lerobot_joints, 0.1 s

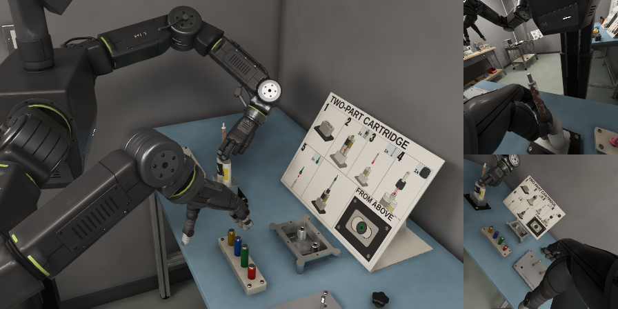R joints 133 103 -110 133 -87 75 -173, 370 -343 283, 0 0 -100, 91 42 0, 81, tips 13 -10 103, 18 89 104, 3 90 105, -11 90 102, -24 88 86. L joints 105 26 -136 76 157 -82 -89, 445 155 141, -39 22 -90, 50 87 0, 21, tips 13 -24 104, 19 -57 105, 5 -57 105, -9 -36 47, -18 -35 42. Torso joints 744. Camera 329 -943 772, 11 86 -50, 99 -12 0
{"right_j1.pos": 132.9, "right_j2.pos": 103.5, "right_j3.pos": -110.0, "right_j4.pos": 132.8, "right_j5.pos": -86.5, "right_j6.pos": 75.4, "right_j7.pos": -172.7, "right_grip.pos": 100, "right_thumb_x.pos": 12.6, "right_thumb_y.pos": -10.3, "right_thumb_z.pos": 103.3, "right_index_x.pos": 17.7, "right_index_y.pos": 89.0, "right_index_z.pos": 104.3, "right_middle_x.pos": 3.3, "right_middle_y.pos": 89.5, "right_middle_z.pos": 105.3, "right_ring_x.pos": -10.5, "right_ring_y.pos": 89.9, "right_ring_z.pos": 102.2, "right_little_x.pos": -23.7, "right_little_y.pos": 87.9, "right_little_z.pos": 85.8, "left_j1.pos": 105.3, "left_j2.pos": 25.9, "left_j3.pos": -135.6, "left_j4.pos": 76.1, "left_j5.pos": 156.7, "left_j6.pos": -81.6, "left_j7.pos": -88.9, "left_grip.pos": 26, "left_thumb_x.pos": 12.8, "left_thumb_y.pos": -23.9, "left_thumb_z.pos": 104.1, "left_index_x.pos": 19.3, "left_index_y.pos": -57.5, "left_index_z.pos": 104.9, "left_middle_x.pos": 4.9, "left_middle_y.pos": -56.8, "left_middle_z.pos": 104.6, "left_ring_x.pos": -8.6, "left_ring_y.pos": -36.3, "left_ring_z.pos": 47.0, "left_little_x.pos": -18.2, "left_little_y.pos": -35.3, "left_little_z.pos": 42.3, "t1.pos": 744.2}

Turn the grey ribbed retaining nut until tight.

{"right_j1.pos": 132.9, "right_j2.pos": 103.4, "right_j3.pos": -110.1, "right_j4.pos": 132.7, "right_j5.pos": -86.5, "right_j6.pos": 75.4, "right_j7.pos": -172.7, "right_grip.pos": 100, "right_thumb_x.pos": 12.5, "right_thumb_y.pos": -10.3, "right_thumb_z.pos": 103.3, "right_index_x.pos": 17.8, "right_index_y.pos": 89.0, "right_index_z.pos": 104.3, "right_middle_x.pos": 3.3, "right_middle_y.pos": 89.5, "right_middle_z.pos": 105.3, "right_ring_x.pos": -10.6, "right_ring_y.pos": 89.9, "right_ring_z.pos": 102.2, "right_little_x.pos": -23.7, "right_little_y.pos": 87.8, "right_little_z.pos": 85.8, "left_j1.pos": 105.2, "left_j2.pos": 25.9, "left_j3.pos": -135.5, "left_j4.pos": 75.9, "left_j5.pos": 156.6, "left_j6.pos": -81.7, "left_j7.pos": -88.8, "left_grip.pos": 7, "left_thumb_x.pos": 12.6, "left_thumb_y.pos": -41.2, "left_thumb_z.pos": 98.3, "left_index_x.pos": 18.3, "left_index_y.pos": -49.5, "left_index_z.pos": 102.9, "left_middle_x.pos": 5.1, "left_middle_y.pos": -52.0, "left_middle_z.pos": 103.3, "left_ring_x.pos": -8.8, "left_ring_y.pos": -36.5, "left_ring_z.pos": 47.0, "left_little_x.pos": -17.8, "left_little_y.pos": -35.3, "left_little_z.pos": 42.3, "t1.pos": 744.2}
